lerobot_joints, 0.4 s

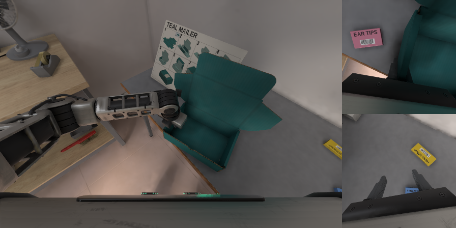R joints 34 127 -100 113 33 14 54, 180 -572 120, 55 -5 -84, -6 -100 2, 69. L joints 55 17 -85 98 46 -81 48, 390 -15 23, 18 -11 -98, -56 -83 -1, 9. Torso joints 457. Base. Head 0 56. Camera 111 0 517, 56 0 -83, 0 -100 0
{"right_j1.pos": 33.8, "right_j2.pos": 127.3, "right_j3.pos": -100.1, "right_j4.pos": 112.6, "right_j5.pos": 33.3, "right_j6.pos": 14.2, "right_j7.pos": 54.0, "right_grip.pos": 63, "left_j1.pos": 54.7, "left_j2.pos": 16.9, "left_j3.pos": -85.5, "left_j4.pos": 98.4, "left_j5.pos": 46.4, "left_j6.pos": -80.6, "left_j7.pos": 47.6, "left_grip.pos": 8, "t1.pos": 456.7, "forward.pos": 0.0, "left.pos": 0.0, "turn_left.pos": 0.0, "pan.pos": -0.1, "tilt.pos": 56.1}

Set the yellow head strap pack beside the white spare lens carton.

{"right_j1.pos": 2.5, "right_j2.pos": 118.5, "right_j3.pos": -77.2, "right_j4.pos": 92.0, "right_j5.pos": 21.0, "right_j6.pos": 29.3, "right_j7.pos": 67.7, "right_grip.pos": 60, "left_j1.pos": 54.7, "left_j2.pos": 17.0, "left_j3.pos": -85.4, "left_j4.pos": 98.4, "left_j5.pos": 46.5, "left_j6.pos": -80.5, "left_j7.pos": 47.5, "left_grip.pos": 6, "t1.pos": 456.6, "forward.pos": -0.1, "left.pos": 0.0, "turn_left.pos": 0.0, "pan.pos": -0.1, "tilt.pos": 56.0}
